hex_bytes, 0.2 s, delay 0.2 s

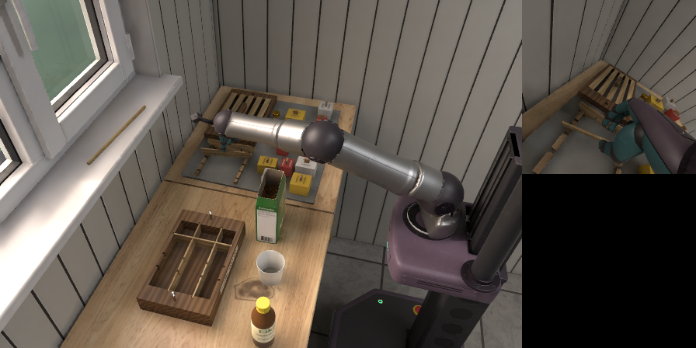R -124 972 1164, -16 98 10, 23 -7 97, 23, tips 15 28 124, 25 66 126, 6 65 125, -10 40 66, -21 39 59. Base. Camera 1052, 0 69 72, 100 1 0

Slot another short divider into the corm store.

7F47F686B7CB80279FBD4800800800800800800800800800800800800800800800800800800
